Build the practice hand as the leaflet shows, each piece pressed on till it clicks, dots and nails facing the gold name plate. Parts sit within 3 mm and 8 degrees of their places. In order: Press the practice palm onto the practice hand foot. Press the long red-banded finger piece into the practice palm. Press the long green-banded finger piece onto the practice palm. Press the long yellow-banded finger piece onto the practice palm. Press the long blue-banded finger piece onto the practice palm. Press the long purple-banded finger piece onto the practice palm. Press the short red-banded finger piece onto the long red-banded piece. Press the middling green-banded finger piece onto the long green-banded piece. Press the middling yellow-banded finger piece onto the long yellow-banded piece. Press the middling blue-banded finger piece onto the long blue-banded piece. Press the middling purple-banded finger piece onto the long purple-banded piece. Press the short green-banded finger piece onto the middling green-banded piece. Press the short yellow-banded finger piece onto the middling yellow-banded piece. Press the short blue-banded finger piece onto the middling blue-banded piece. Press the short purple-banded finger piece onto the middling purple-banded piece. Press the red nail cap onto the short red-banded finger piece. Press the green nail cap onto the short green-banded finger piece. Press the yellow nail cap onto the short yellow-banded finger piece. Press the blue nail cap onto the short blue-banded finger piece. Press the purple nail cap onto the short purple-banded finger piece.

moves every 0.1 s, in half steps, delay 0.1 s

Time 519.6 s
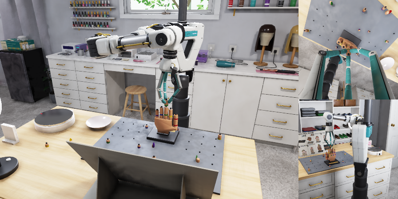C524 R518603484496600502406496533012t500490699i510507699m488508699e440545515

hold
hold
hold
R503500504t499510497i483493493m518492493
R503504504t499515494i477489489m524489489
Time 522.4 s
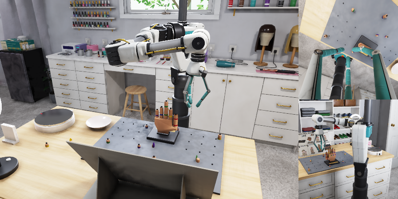C524 R552608481497600501406497533031t500478699i519511699m481511700e469551495

R622568494
R615574495497500496500
R609582494
R596588495497500496500
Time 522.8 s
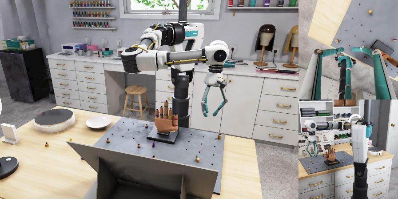C524 R570619479498600501406498534031t500478699i519511699m481511700e482556490

R581594497
R554586499
R530572501
R513548502
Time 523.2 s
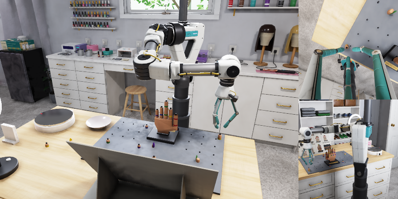C524 R582634478499600501406499534031t500478699i519511699m481511700e494563489

R505526503
R503510504
hold
hold
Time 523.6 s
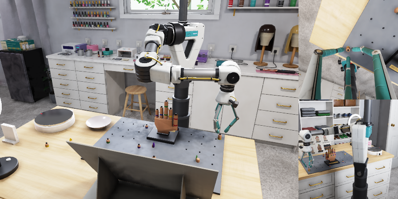C524 R583639478500600500406500534031t500478699i519511699m481511700e495566489

hold
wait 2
R502508501
R502520501500498500500
R502532501
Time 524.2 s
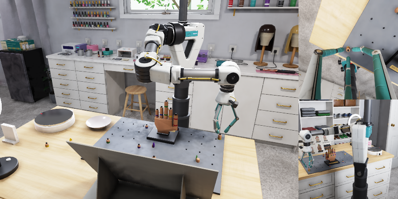C524 R583640478500600500406500533031t500478699i519511699m481511700e495566489

R501536503t500502500i498499500m503498500
R500530504t500505500i496498500m505497500
R501522503
Rt500505500i496498500m505497500
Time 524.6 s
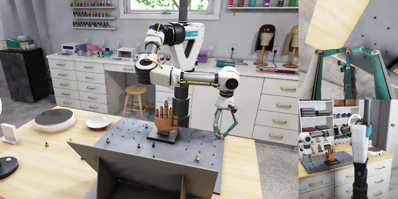C524 R583645478500600500405500533022t500482699i516509699m485509700e495569490

R501504503t500505500i496498500
Ri496498500
Rt500503499i496497499m505497498
R501494503t500507498i491495497m511494496
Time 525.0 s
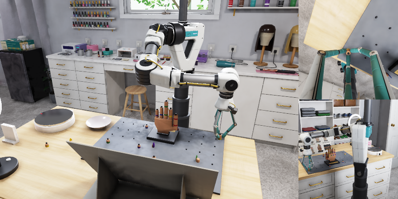C524 R583646478500600500405500533015t500487699i512507699m488507700e496569490

R501488503t500510496i487492495m515491494
R501474503m513492495
R501462503
R501448503i488493495
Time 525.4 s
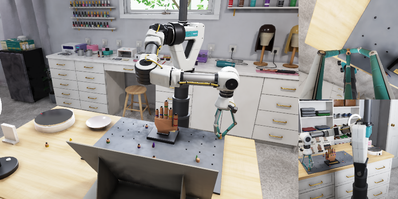C524 R583644478500600500406500533011t500488698i511506699m490506699e495569490

R501442503
R501452503
hold
hold
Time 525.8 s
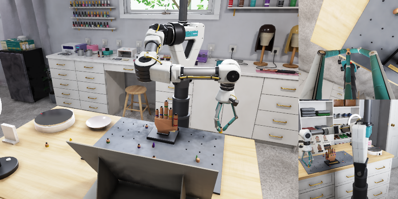C524 R583636478500600500406500533011t500488698i511506699m490506699e495565489

hold
hold
R487482505
R469464505e466478502
R439444506e435466507
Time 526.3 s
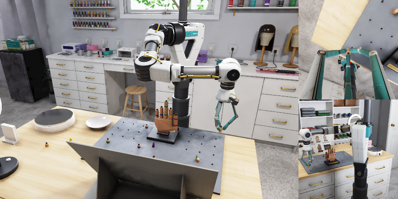C524 R583635478500600500405500533011t500488698i511506699m490506699e495564489

R419434508
R403428509
R396426510
R388428511
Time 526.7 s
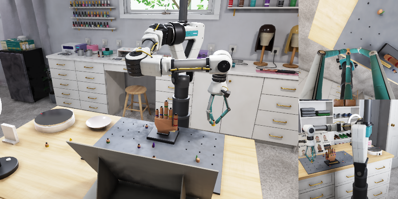C524 R569624479500600499405500533011t500488698i511506699m490506699e479557491

R387428510
R386430512
R387432510
R387434510
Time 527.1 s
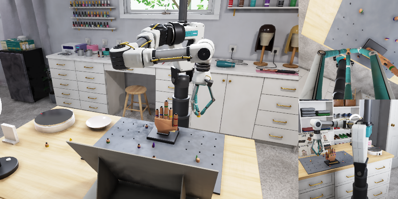C524 R550613480500600499406500533011t500488698i511507699m490505699e462551498

R387436510502502501500
R388442511
R397452511i488492495m513493495
R421476509
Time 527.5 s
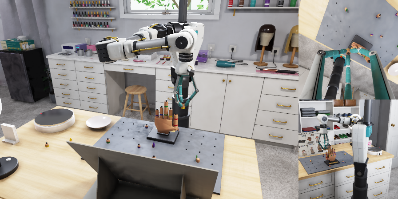C524 R532603481501600500406501533011t500488698i511507699m490505699e447546509

R450498507
R476512504
R492512503
hold
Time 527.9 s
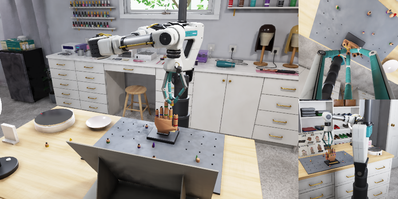C524 R523603482500600500406500533011t500488698i511506699m490506699e442545513

hold
hold
R500502504498500504500
R500508504495500506500
R502512505
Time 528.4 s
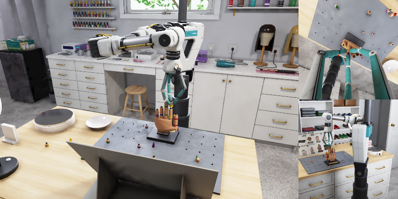C524 R523604482499600500406499533011t500488698i511506699m490506699e442545513

R502512505
R502510505
R500508504
R501504503
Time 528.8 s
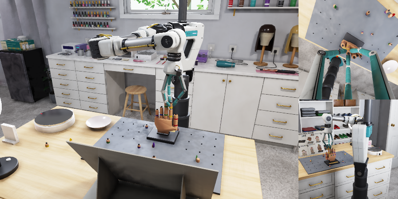C524 R523606482497600498406498533011t500488698i511506699m490506699e442546513

hold
hold
hold
hold
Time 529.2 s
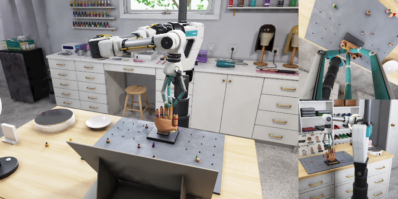C524 R522607482497600498406498533011t500488698i511506699m490506699e442546513

R501500503t500510497i485490493m515491494
R501502503t500515494i479486489m522488490
R501508503t500516494i478486489m523487490
R501510503
R501510503
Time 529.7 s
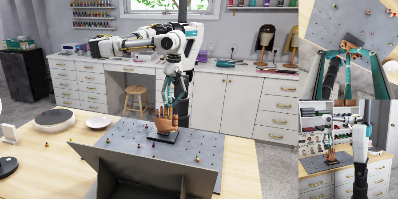C524 R523607482497600498406498533010t500488698i510506698m490505699e442546513

hold
hold
R501502503t500512496i484489493m517490493
R501498503t500504499i494496498m506497498
Rt500499500i501500500m499500500
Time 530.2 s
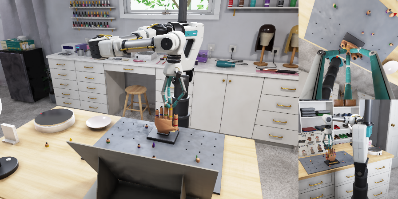C524 R523607482497600498406498533010t500488698i511506698m490505699e442546513

R501498503t500499500i501501500m499501500
R501498503t500498500i501501500m499501500
R501494503t500498500i502501500m499501500
R502476501t500497500i502501500m498501500
R504456495500502500500t500499500
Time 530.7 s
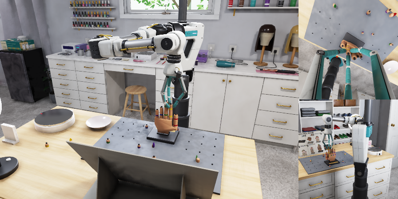C524 R522607482497600498406498533016t500485698i513508699m488507699e442546513

R509438471500510500500t500498500i502501500m496502500
R514434442500520500500t500498501
R514452416500532500500i502501501
R507476401498542499500t500497501i502501501m498501500e534494470
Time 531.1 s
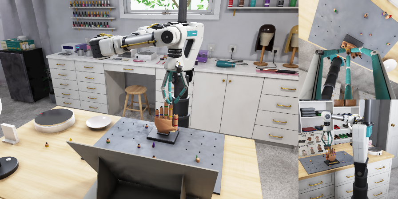C524 R523600478497600498407498537022t500483699i515509699m484509699e445545510

R495500400498546499500e523496480
R483518401498548499500t500498500i502501500m498501500
R473532407499550497500
R464544414498550499500t500499500
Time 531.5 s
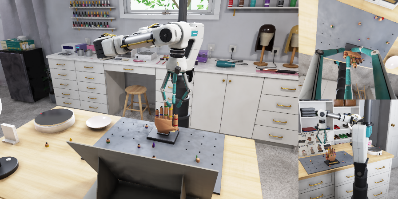C524 R523598462498600499419499559027t500480700i517510700m482510699e450545506

R457552424498550499500
R451556430496550498500
R447564439496550498500
R445570447498550499500
